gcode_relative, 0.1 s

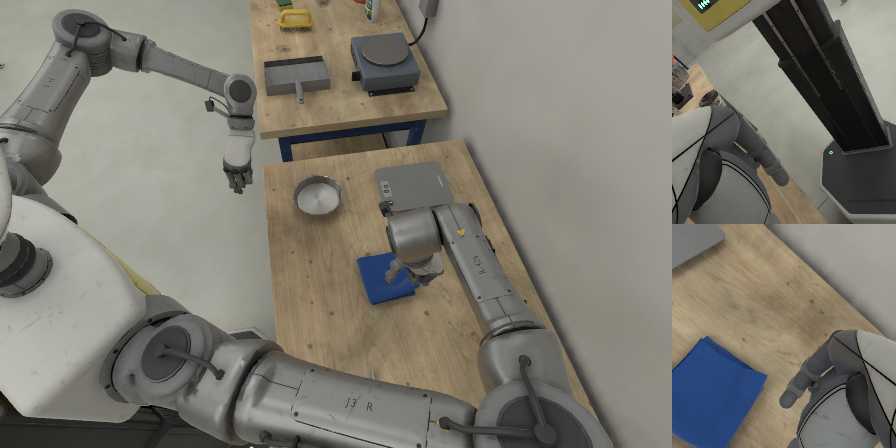R 470 -370 1073, -28 23 -93, 72 -59 -37, 28, tips 14 20 134, 17 81 135, 7 47 81, -11 43 71. L 472 120 1049, -3 -2 -100, 86 50 -4, 25, tips 14 -22 134, 17 -79 136, 7 -47 80, -11 -43 71. Camera 140 -428 1807, 42 30 -86, 58 -82 0

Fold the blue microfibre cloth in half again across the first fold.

M2
